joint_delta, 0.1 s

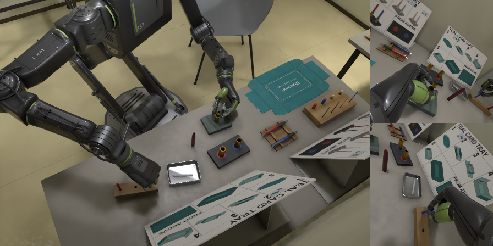R joints 92 88 -102 105 85 -44 3, 450 -428 821, 0 0 -100, 96 26 0, 0, tips 15 38 125, 17 55 126, 6 45 65, -10 41 58, -22 41 52. L joints 18 14 -35 103 44 -35 58, 483 -78 808, 1 -95 -31, -100 0 -1, 7, tips 15 -31 124, 15 -62 126, 6 -44 74, -10 -40 66, -21 -39 59. Torso joints 311. Base. Camera 714 -633 1640, -31 45 -84, 80 60 3

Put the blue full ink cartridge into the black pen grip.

R508504512504507481497500t501509498i500491498m500500500r500500500l500500500 Lt500500500i500501500m500501500r500500500l500500500 B500500500
